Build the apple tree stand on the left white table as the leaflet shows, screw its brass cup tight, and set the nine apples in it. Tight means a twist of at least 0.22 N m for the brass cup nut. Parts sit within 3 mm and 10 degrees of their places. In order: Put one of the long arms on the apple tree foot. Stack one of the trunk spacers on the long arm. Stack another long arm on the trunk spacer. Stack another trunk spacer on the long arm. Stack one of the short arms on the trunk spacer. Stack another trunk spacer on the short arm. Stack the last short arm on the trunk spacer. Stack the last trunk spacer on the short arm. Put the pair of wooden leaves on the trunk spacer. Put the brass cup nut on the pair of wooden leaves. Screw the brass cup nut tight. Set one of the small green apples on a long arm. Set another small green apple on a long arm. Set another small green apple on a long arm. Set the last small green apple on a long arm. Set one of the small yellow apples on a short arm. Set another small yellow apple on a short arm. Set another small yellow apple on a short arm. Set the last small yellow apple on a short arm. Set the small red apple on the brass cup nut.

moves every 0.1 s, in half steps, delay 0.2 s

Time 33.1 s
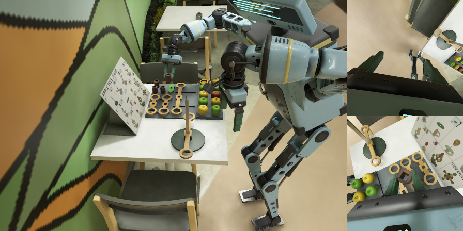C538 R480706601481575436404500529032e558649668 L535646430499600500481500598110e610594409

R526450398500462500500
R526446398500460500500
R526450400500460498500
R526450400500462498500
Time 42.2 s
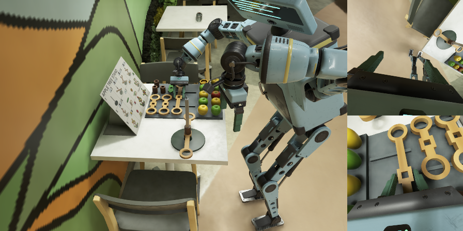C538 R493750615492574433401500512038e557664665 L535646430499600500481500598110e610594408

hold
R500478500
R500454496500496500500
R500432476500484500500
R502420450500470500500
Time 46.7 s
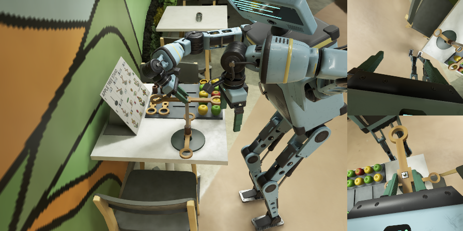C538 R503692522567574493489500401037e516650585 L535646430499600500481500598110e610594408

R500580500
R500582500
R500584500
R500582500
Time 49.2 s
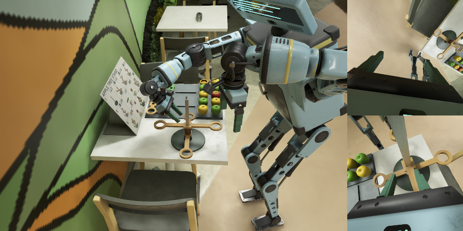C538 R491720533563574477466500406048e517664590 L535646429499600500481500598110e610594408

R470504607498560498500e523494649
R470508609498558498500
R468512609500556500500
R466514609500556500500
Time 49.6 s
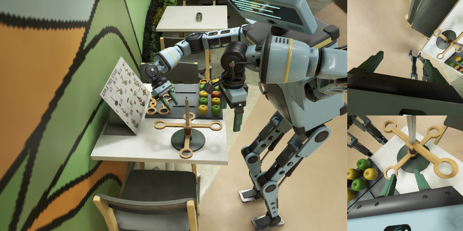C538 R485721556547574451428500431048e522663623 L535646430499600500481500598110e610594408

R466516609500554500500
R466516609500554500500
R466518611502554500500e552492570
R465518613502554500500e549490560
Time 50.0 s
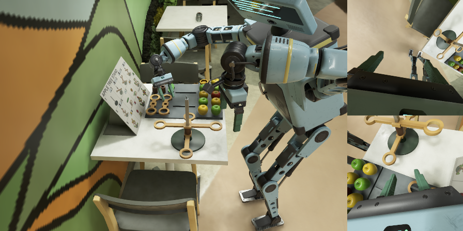C538 R478723578526574438407500462048e530663640 L535646430499600500481500598110e610594408

R463516613500554500500e548494552
R465516615500556500500
R465514615500554500500
R465512617500554502500
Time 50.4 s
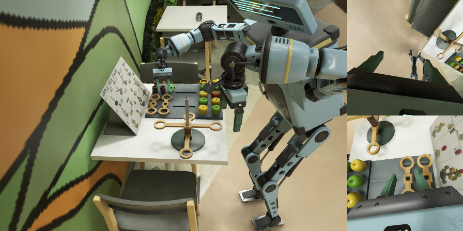C538 R470727606494574433400501509048e544662656 L535646430499600500481500598110e610594408

R465514619502556500500
R467512619502556500500
R467514619502556500500
R470520611500552500500
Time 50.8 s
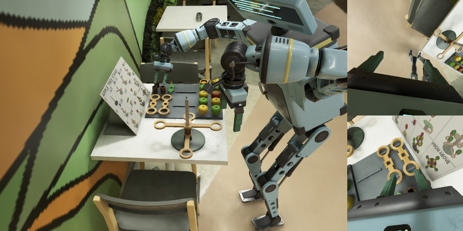C538 R462730633467574442413500549048e552662662 L535646430499600500481500598110e610594408

R473524598500548502500e504504504
R481530568502536502500
R491530535502520500500
R497522510500508500500
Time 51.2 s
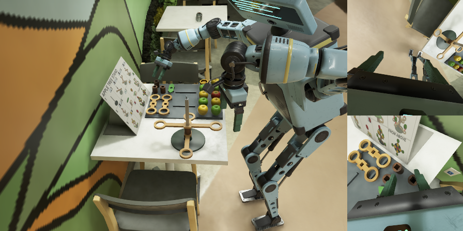C538 R457734653450574455434500575048e553662663 L535646430499600500481500598110e610594408

hold
R500500500
hold
hold
R496518498
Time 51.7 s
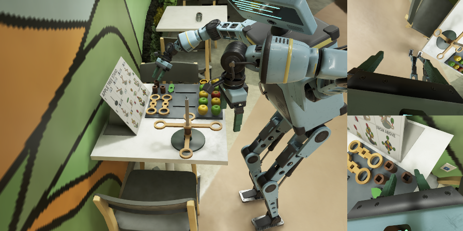C538 R456738655447574458438500579048e553664663 L535646430499600500481500598110e610594408

R494536498
R496542496
R498534498
R500520500
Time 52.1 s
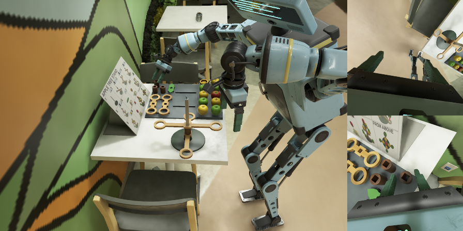C538 R455744655447574458438500579048e550668659 L535646430499600500481500598110e610594408

hold
hold
R500500500502502500460
R500500500500502500460
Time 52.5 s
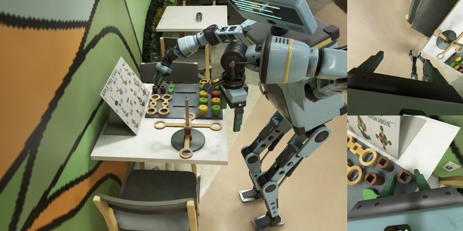C538 R455746655447574458438500579048e549670658 L535646430499600500481500598110e610594408

R500500500500500500460
hold
hold
hold
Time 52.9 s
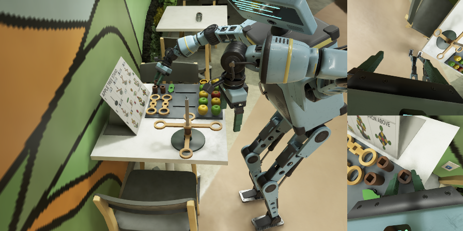C538 R455746655447574459439500579033e550670659 L535646430499600500481500598110e610594408

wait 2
R500480500
R502456496500498500500
R508434477500488500500
R516424451500478500500
R524424426500468498500
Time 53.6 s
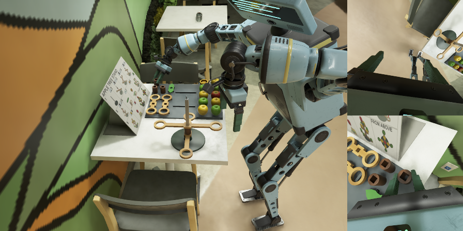C538 R456740654448574458437499578033e552664662 L535646430499600500481500598110e610594408

R531432407498464498500
R532440397498462500500
R534442395498460500500
R536444395498460500500e492480499
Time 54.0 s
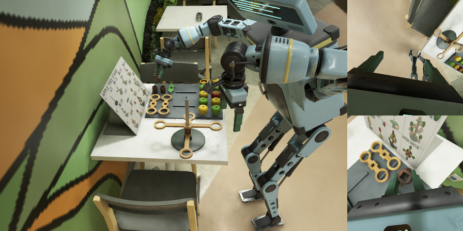C538 R461724637459574447421500561033e556657666 L535646430499600500481500598110e610594408

R536446395500460500500
R536446395500460498500
R538448395500460498500
R536448397498462500500
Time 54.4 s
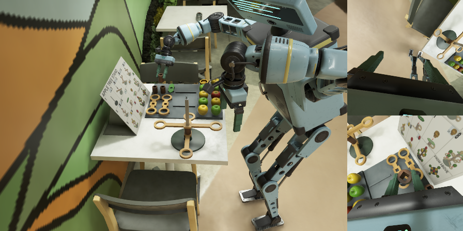C538 R468713616474574438407499538033e555654666 L535646430499600500481500598110e610594408

R536448397498462500500
R538448397500460500500e459486469
R538448397500460498500e453482462
R536448399500462498500
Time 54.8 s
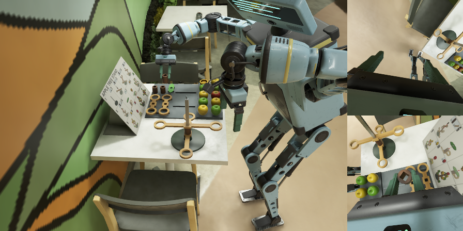C538 R476702593494574433400500509033e549653662 L535646430499600500481500598110e610594409

R538450399500462500500
R536448399498462500500
R536450399498462500500
R536452399500462500500e446478426
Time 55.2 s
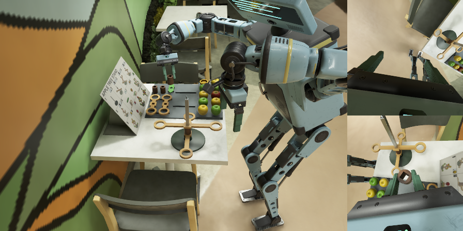C538 R485690570514575435402500479033e538649652 L535646430499600500481500598110e610594408

R538456401500464500500e450476422
R537462405500468500500e456482421
R534472415500472500500e464488427
R527484436498482500500e476494446
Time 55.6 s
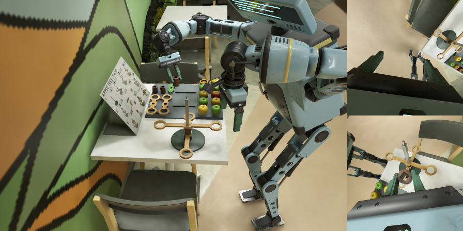C538 R494679545534575443414500449033e524644632 L535646430499600500481500598110e610594408

R519494458498490500500e487496467
R509500481
hold
hold
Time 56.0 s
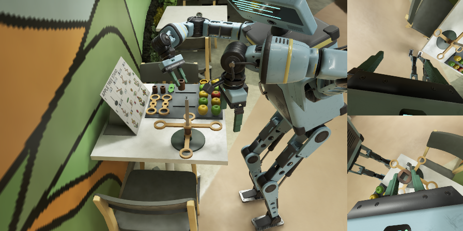C538 R499676532541574447421500438033e521643624 L535646430499600500481500598110e610594409

hold
hold
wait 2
R509500481
R517504461
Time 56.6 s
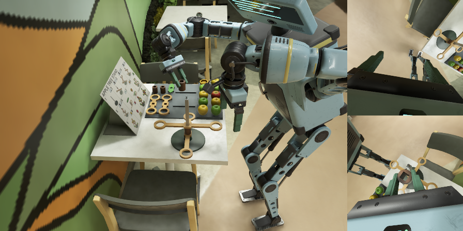C538 R499676532541574447421500439033e521643624 L535646430499600500481500598110e610594408

R524510448
R524514448
R515522467
R505530490
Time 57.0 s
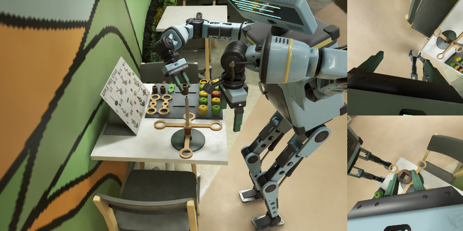C538 R503677524541574447421500438033e519644619 L535646430499600500481500598110e610594408

R500530500
R498522502
R500512502
hold
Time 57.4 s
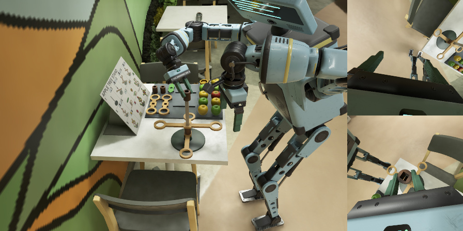C538 R504683521541574447421499439033e518647617 L535646430499600500481500598110e610594408

hold
R502520500
R502544500
R502570500e500530498
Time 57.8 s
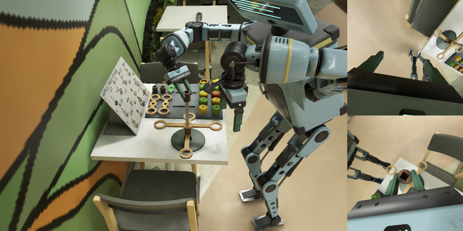C538 R504686521541574447421500439033e519648617 L535646430499600500481500598110e610594408

R502588500e500536494
R502596500
R502596500
R502588500
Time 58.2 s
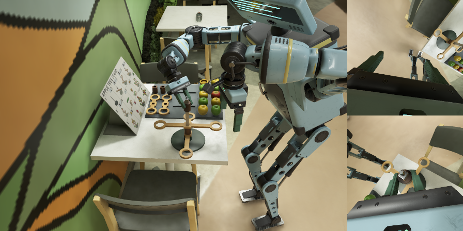C538 R504704521541574447421500439033e519656616 L535646430499600500481500598110e610594408

R502576500
R502552500
R502532500
R502514500
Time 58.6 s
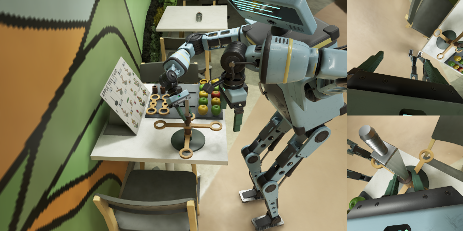C538 R504720521541574447421500439033e520665615 L535646430499600500481500598110e610594408

R504506500
hold
hold
R502502500500498500515
hold
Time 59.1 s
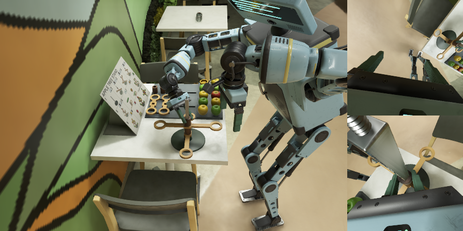C538 R504721521541574447421500439033e520666615 L535646430499600500481500598110e610594408

hold
hold
hold
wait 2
R491488511
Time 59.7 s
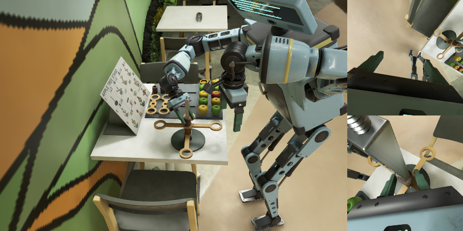C538 R504722521541574447421500438048e520666614 L535646430499600500481500598110e610594408

R480476526500502500506
R468470549500508500500
R459474569500514498500e512478553
R457496588500522498500
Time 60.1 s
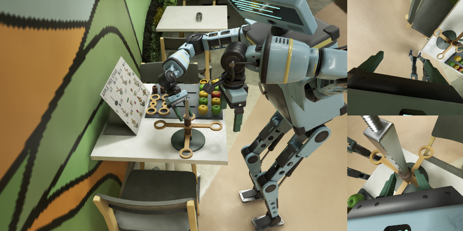C538 R500717527540574446420499440054e521664619 L535646429499600500481500598110e610594408

R459518597500528500500
R462530601500530500500
R462534601500530500500
R462534599500532500500
